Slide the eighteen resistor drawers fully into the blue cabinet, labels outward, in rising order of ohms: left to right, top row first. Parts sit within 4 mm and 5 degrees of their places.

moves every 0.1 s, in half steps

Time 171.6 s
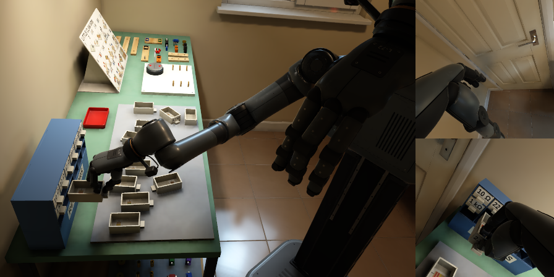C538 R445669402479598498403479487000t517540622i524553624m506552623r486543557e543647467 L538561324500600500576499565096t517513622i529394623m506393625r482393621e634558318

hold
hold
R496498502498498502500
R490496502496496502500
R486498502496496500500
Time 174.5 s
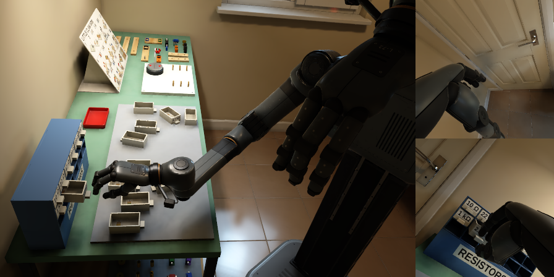C538 R446674401428569494432427492016t516530623i525563624m506563625r487540566e556657473 L538561324500600500576499565096t517513622i529394623m506393625r482393621e634558318

R474534498r500500501
R450510497
R438498495
R440498495
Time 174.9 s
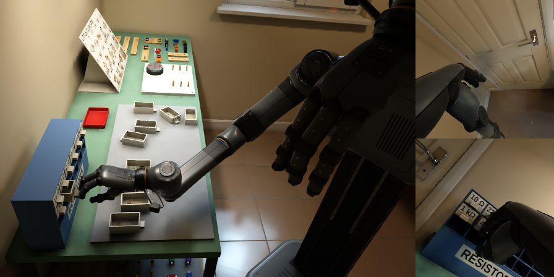C538 R435677401428569494432427492016t516530623i525563624m506563624r487540566e551654468 L538561324500600500576499565096t517513622i529394623m506393625r482393621e634558318

R456498497
R476498498
R490498500
hold
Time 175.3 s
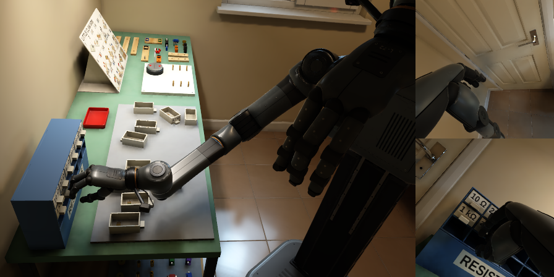C538 R430677400428569494432428492015t516530623i525562624m506561623r487540566e547651465 L539561324500600500576500565096t517513622i529394623m506393625r482393621e634558318

Rm500503501
Ri500502501
R502502502t501498500i500504501m500506502
R524502506500502498500i500505501m500507502
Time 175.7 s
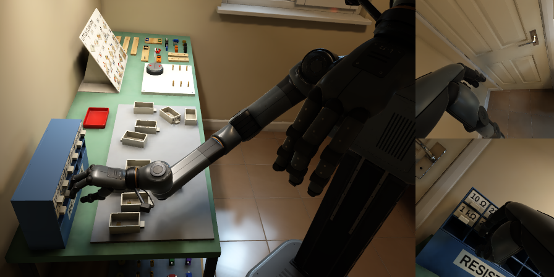C538 R431677400428569494432428492018t517530624i525564625m506564624r487540566e547651465 L538561324500600500576499565096t517513622i529394623m506393625r482393621e634558318

R548502513500504496500i500505501m500507502
R565502537500510492500i500501500m500501500e547528541
R565502565502516488500m500498499
R553504585502518486500i500498499
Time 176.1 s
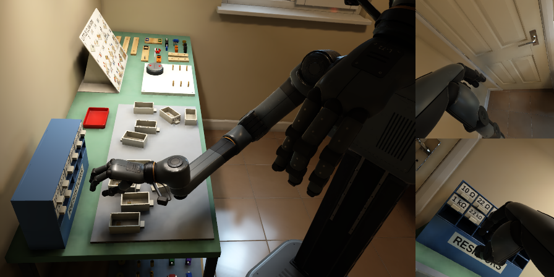C538 R444677410432574500426432498021t517528623i525566625m506566625r487540566e556657473 L538561324500600500576499565096t517513622i529394623m506393625r482393621e634558318

R542508597500518484500
R534508603500518484500
R534508603500520484500e541504551
R534508603500520484500e539500549
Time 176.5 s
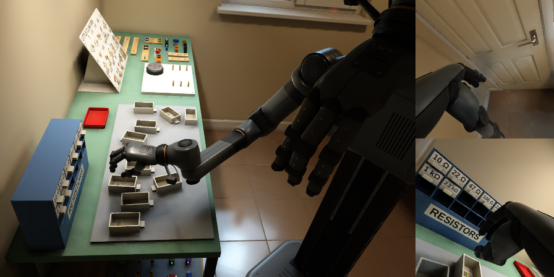C538 R452679433442581508420441509020t517528623i525565624m506565624r487540567e566659484 L538561324500600500576499565096t517513622i529394623m506393625r482393621e634558318

R534506603500518484500e541498547
R534506603498518484500e541496545
R534508603498520484500e541496543
R534508603498520486500e541494539
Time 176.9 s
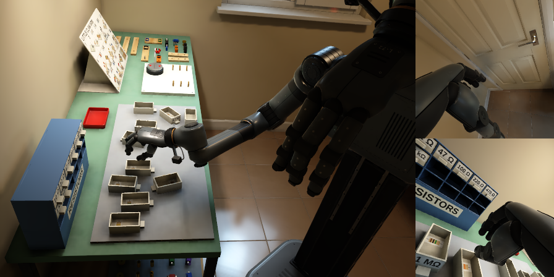C538 R459681453451586513416450520020t517528623i525565624m506565624r487540567e575659494 L538561324500600500576499565096t517513622i529394623m506393625r482393621e634558318

R534508603496518486500e541492537
R534506603496518484500e539488535
R534506601496520484500e537488533
R534508601496520486500e535486531
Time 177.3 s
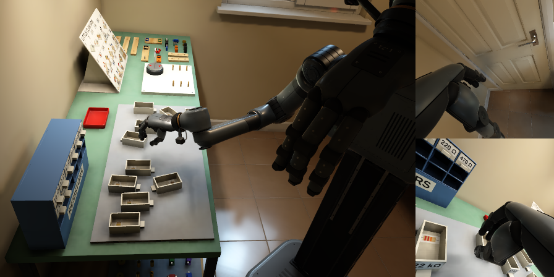C538 R467682478465592516415461535020t517528623i525565624m506565624r487540567e584656503 L538561324500600500576499565096t517513622i529394623m506393625r482393621e634558318

R534508601494518486500e535486531
R534508603494518486500e534484529
R534508603494518486500e530484527
R534506601494518486500e528482526
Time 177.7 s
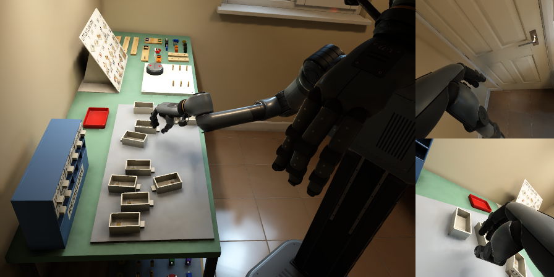C538 R475684501476596515417472548020t517528623i525565624m506565624r487540567e592653509 L538561324500600500576499565096t517513622i529394623m506393625r482393621e634558318

R534506603492518486500e526482524
R534508601492518486500e522482522
R534510601492518486500e520482522
R532514597492518488500e516484518
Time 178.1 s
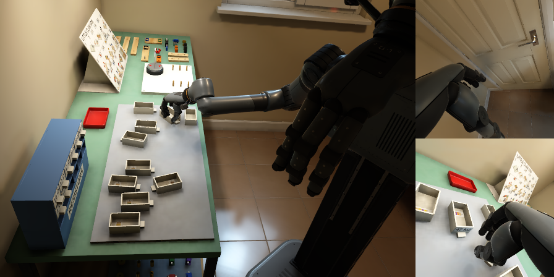C538 R482686520487599511421483559020t517528623i525565624m506565624r487540567e597649514 L538561324500600500576499565096t517513622i529394623m506393625r482393621e634558318

R527518588494516490500e512486514
R521518566496510494500
R515516544498506496500
R508510520
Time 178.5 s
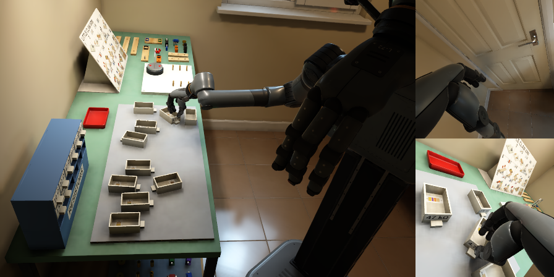C538 R487690536493599508426490567020t517528623i525565624m506565624r487540567e599647516 L538561324500600500576499565096t517513622i529394623m506393625r482393621e634558318

hold
R500500500
hold
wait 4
R498498500
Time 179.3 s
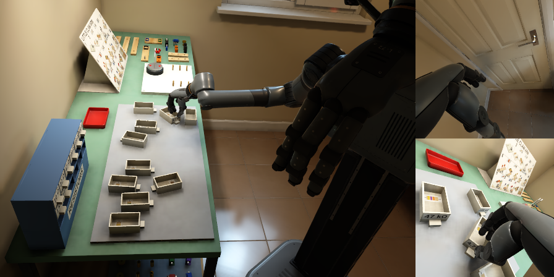C538 R487690536493599508426490567020t517528623i525565624m506565624r487540567e599647516 L538561324500600500576499565096t517513622i529394623m506393625r482393621e634558318

hold
R500500500
hold
R502508500t500504500i500496500m500495500
R502520500
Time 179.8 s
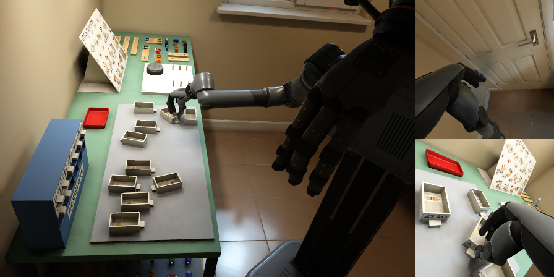C538 R487691536493599508426490567019t517529623i525564624m506564624r487540567e599647516 L538561324500600500576499565096t517513622i529394623m506393625r482393621e634558318

R502528500t500504500
R502530500t500504500i500496500m500495500
R500522500t500504500i500496500m500495500
R500510500t499504500i500496500m500495500
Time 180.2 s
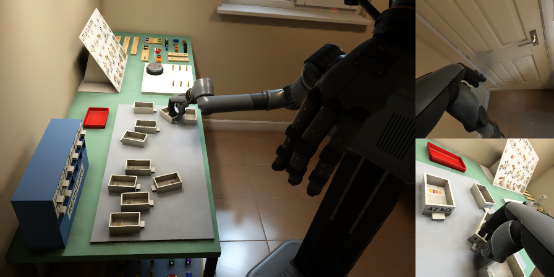C538 R487696536493599508426490567010t517533624i525560624m506559625r487540567e599648515 L538561324500600500576499565096t517513622i529394623m506393625r482393621e634558318

Rt499504500i500496500m500495500
Rt500504500i500496500m500495500
R498488492t500504500i500496500
R494468480t500501500i500498500m500499500
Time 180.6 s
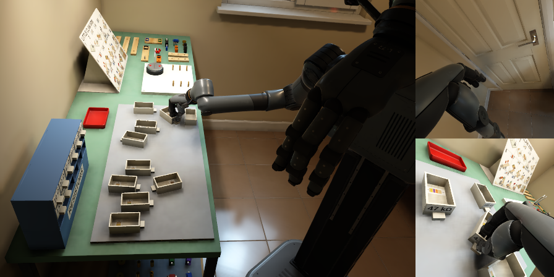C538 R487696535493599508426490567001t517537624i524555625m506553625r487540567e599648514 L538561324500600500576499565096t517513622i529394623m506393625r482393621e634558318

R487444464500498502500t502514495i500494498m500494497r500500499
R483428448500494502500t504527487i499487494m500488492r500500497e484490512
R479436430500488500500t505535481i499482491m500483489
R475460414502482500500r500500497
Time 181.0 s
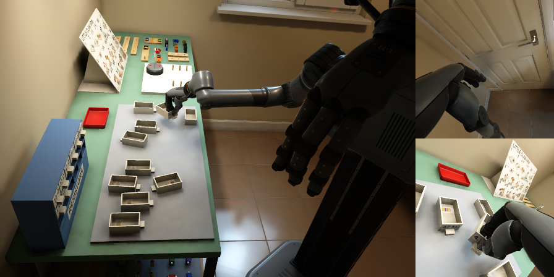C538 R484683524492599508423489563000t517540623i524555624m506552624r487540564e596647516 L538561324500600500576499565096t517513622i529394623m506393625r482393621e634558318

R470478402502480502500i499482491m500483490r500500497
R468484401500478502500t505532483r500500497
R466486399500476502500r500500497e462504491
R468488397502476502500e458502491
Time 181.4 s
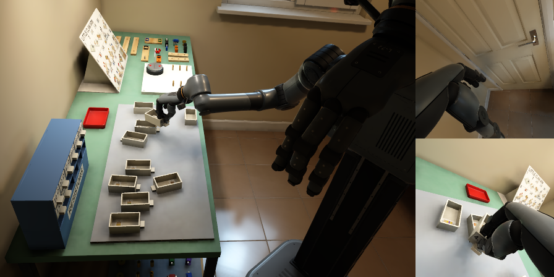C538 R476679503489599507414487549000t517541623i524555624m506552624r487540561e589649514 L538561324500600500576499565096t517513622i529394623m506393625r482393621e634558318

R468488399502478504500r500501497e456506485
R468488401500478504500e456508481
R468488401500478502500e452506479
R468488399500478502500r500501498e450504475
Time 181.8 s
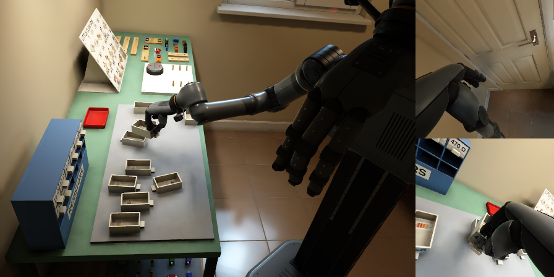C538 R469677481486599507407485534000t517541623i524555624m506552624r487541558e578650510 L538561324500600500576499565096t517513622i529394623m506393625r482393621e634558318

R468486399500478504500e450502473
R468488399498476504500
R470488398498476502500
R470486400500478502500
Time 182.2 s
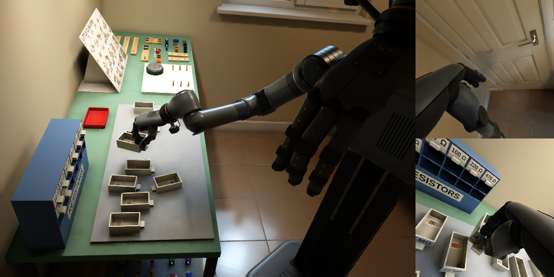C538 R462674458483599504403483518000t517541623i524554624m506552624r487542556e567650503 L538561324500600500576499565096t517513622i529394623m506393625r482393621e634558318

R468486401500478504500
R468488401498478504500
R468488401498478504500
R468486399500476504500e449490455
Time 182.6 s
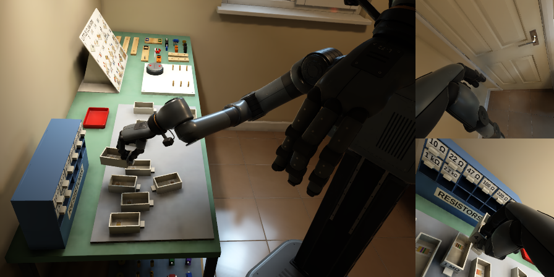C538 R455672436481598501402481502000t517541623i524555624m506552624r487542556e556650492 L538561324500600500576500565096t517513622i529394623m506393625r482393621e634558318

R468486403500478504500e451486455
R466488411498480502500
R463492433498484502500
R463494463498490502500
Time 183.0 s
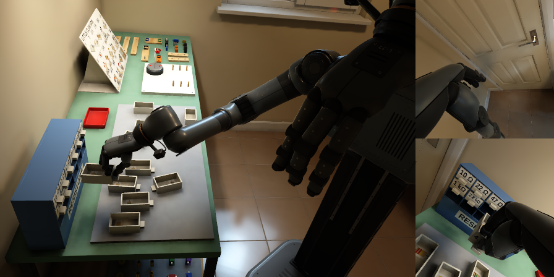C538 R449669419479598499403479489000t517541623i524554624m506552624r487542556e546647482 L538561324500600500576500565096t517513622i529394623m506393625r482393621e634558318

R472498486
hold
R498500502
hold
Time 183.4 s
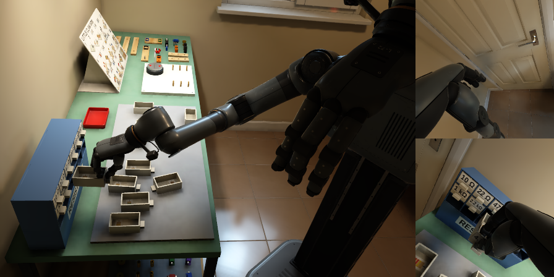C538 R444669416479598497403479486000t517541623i524554624m506552624r487542556e544646480 L538561324500600500576499565096t517513622i529394623m506393625r482393621e634558318

hold
R502498500500494502500
R502496500500488504500
R496498502500490504500
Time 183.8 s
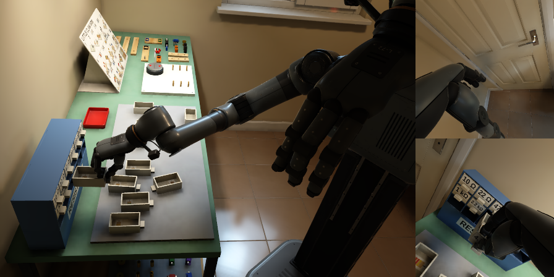C538 R444669415478597497404478483000t517541623i524554624m506552624r487542556e544646481 L538561324500600500576499565096t517513622i529394623m506393625r482393621e634558318

R488500502
R486500498
R486500498
R486500498
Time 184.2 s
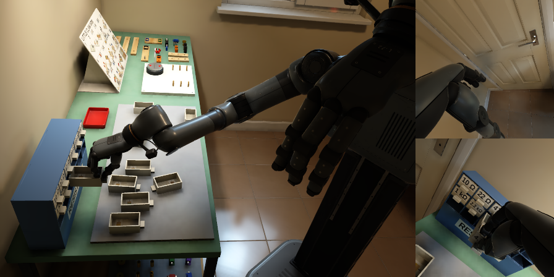C538 R441669416477597496405477480000t517541623i524554624m506552624r487542556e543645480 L538561324500600500576499565096t517513622i529394623m506393625r482393621e634558318

R484498498
R478498498
R474500498500500502500
R472500496500500510500
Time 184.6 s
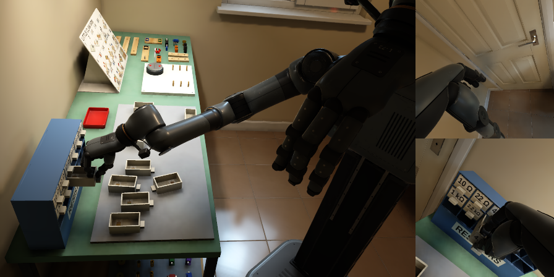C538 R437669415477597496405476480000t517541623i524554624m506552624r487542556e540643478 L538561324500600500576500565096t517513622i529394623m506393625r482393621e634558318

R476500496498500516500
R486498498498500514500
hold
Ri498481491r500501500
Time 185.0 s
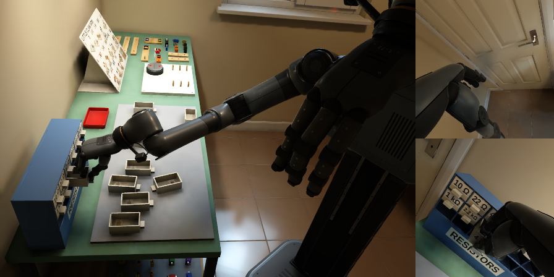C538 R433669415469595496407469480000t517541623i524555624m506553624r487542556e541644477 L538561324500600500576499565096t517513622i529394623m506393625r482393621e634558318

hold
hold
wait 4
R502496500500512512500t502517493i499490496m500490495
R500492500500522524500t500499500i500499500m500499500
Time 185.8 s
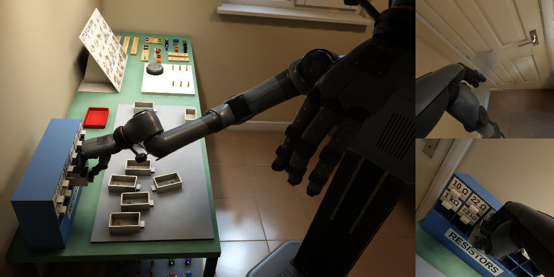C538 R433669415468595496407467481000t517541623i524555624m506553625r486543556e542645476 L538561324500600500576499565096t517513622i529394623m506393625r482393621e634558318

R502486498500526528500i500501500m500501500
R504480498500528528500t500499500i500502500m500501499
R510476498500526528500t500499499i500502499m500501498
R518478498500526528500i500503500m500501499
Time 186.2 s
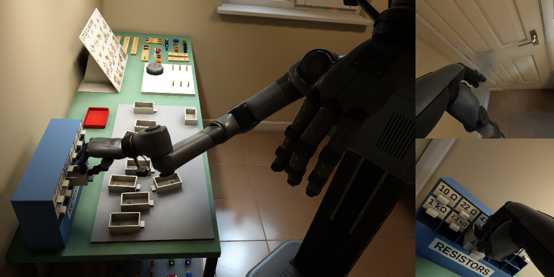C538 R433664415447585505415447500002t516538623i524557624m506556625r486543556e545649472 L538561324500600500576499565096t517513622i529394623m506393625r482393621e634558318

R530494499500528528500t500494500i501506500m500508499r500499504
R542510501502528528500m500507500r500499505e522518494
R548534501502524526500t500494501r500499505
R548552501500522522500i500502500r500499505
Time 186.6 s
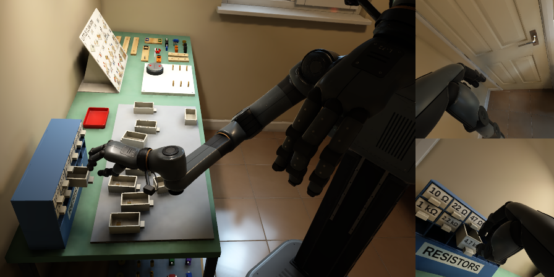C538 R441666415433572517429431515014t516532623i525562624m506562624r487542561e550653470 L538561324500600500576499565096t517513622i529394623m506393625r482393621e634558318

R530560501500514512500r500499505
R504554500r500499504
R474534498r500499503
R450512497
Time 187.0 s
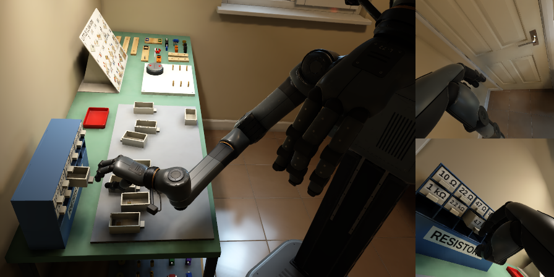C538 R443676415431569522434427519016t516531623i525563624m506563624r487541566e552655466 L538561324500600500576499565096t517513622i529394623m506393625r482393621e634558318

R440502497500500500500
R442500495
R458498497
R476496498
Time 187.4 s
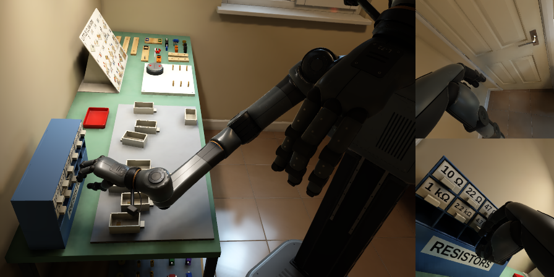C538 R430677414431569522434427519016t516531623i525563624m506563624r487540567e545650460 L538561324500600500576499565096t517513622i529394623m506393625r482393621e634558318

R490498500
hold
Ri500503501
hold
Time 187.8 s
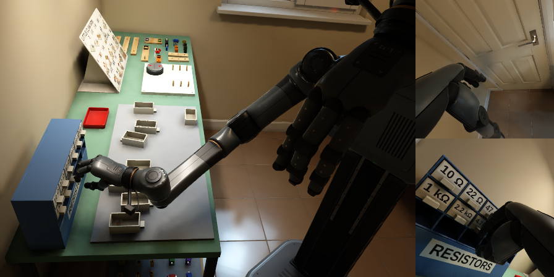C538 R429676414431569522434427519015t516531623i525561624m506563624r487540567e544649459 L538561324500600500576500565096t517513622i529394623m506393625r482393621e634558318

R502500500t501498500i501506501m500502500
R524502504500502498500i501507501
R546502505498506494500i501507501
R560502509496516486500t500499500i500501500
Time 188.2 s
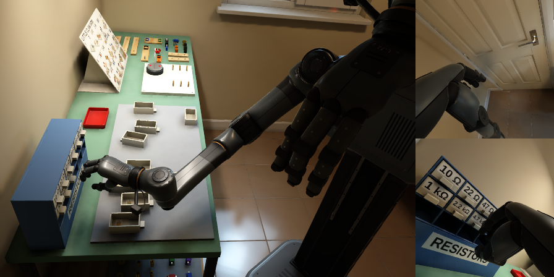C538 R436677415434571523433430522021t517529623i525568625m506565624r487540567e547651461 L538561324500600500576499565096t517513622i529394623m506393625r482393621e634558318

R566504513492524480500i500498500
R566508517490528478500
R562512523490530476500
R560514527490530476500
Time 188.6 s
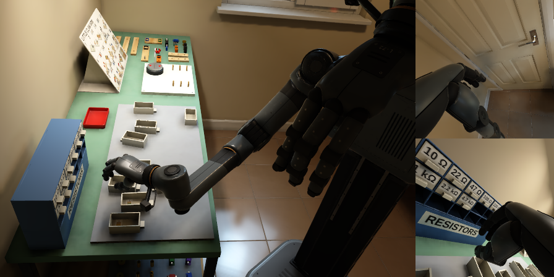C538 R449678418449581528429442539020t517529623i525565625m506565624r487540567e555656459 L538561324500600500576499565096t517513622i529394623m506393625r482393621e634558318

R560514527488528478500
R562514527486528478500e526514492
R562514527486530480500
R562514529486530480500
